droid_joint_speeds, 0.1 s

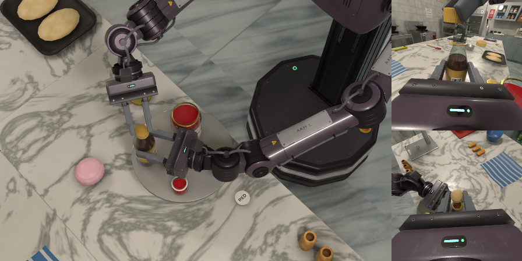R joints 106 -2 -127 11 -29 65 -86, 793 -35 288, 36 65 -67, 87 -49 0, 29. L joints 85 14 -111 41 22 32 -78, 786 -39 185, 47 -88 -9, -88 -48 0, 53. Torso joints 684. Camera 1130 521 1579, -30 -32 -90, -73 69 -1

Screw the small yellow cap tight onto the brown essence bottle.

[0.00, 0.01, 0.03, 0.02, -0.04, -0.02, -0.04, 1.00, 0.00, 0.00, 0.00, 0.00, 0.00, 0.00, 0.00, 0.61, 0.000]
